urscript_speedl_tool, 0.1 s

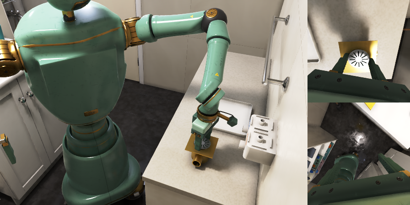R -439 551 420, 0 100 0, -90 0 -44, 110. L 173 697 639, 0 100 0, -62 0 -78, 58. Camera 781, 0 63 78, 100 1 0

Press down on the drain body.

speedl(in_tool([0.000, 0.000, 0.000, 0.00, 0.00, 0.00]), a=5) # right
rq_move(0) # right
speedl(in_tool([0.000, 0.002, -0.009, 0.04, 0.03, 0.02]), a=5) # left
rq_move(88) # left
